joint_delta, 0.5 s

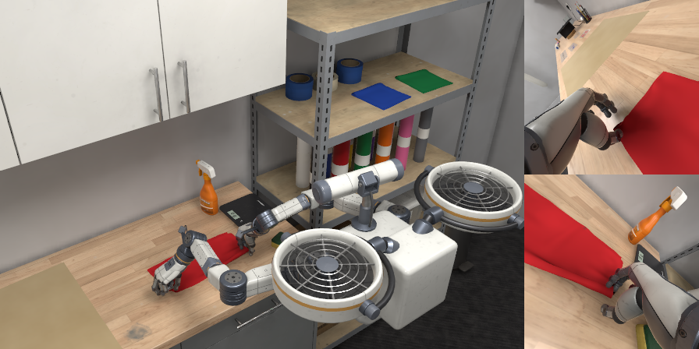R joints 90 -18 -90 76 53 -92 93, 419 194 935, 0 0 -100, 100 0 0, 33, tips 15 23 125, 24 70 125, 6 71 126, -10 41 64, -22 39 59. L joints 119 84 -121 94 56 -85 87, 404 527 935, 0 -1 -100, -25 -97 1, 32, tips 15 -23 124, 24 -71 125, 6 -70 125, -10 -40 64, -21 -39 59. Torso joints 528. Camera -921 1076 2326, 68 -48 -55, -58 -81 0

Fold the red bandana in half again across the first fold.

R565514531514557478488499t500500500i500500500m500499500r500499502l501500500 L519477535429519483427499t500499500i500500500m500500500r500500502l501500500 T502
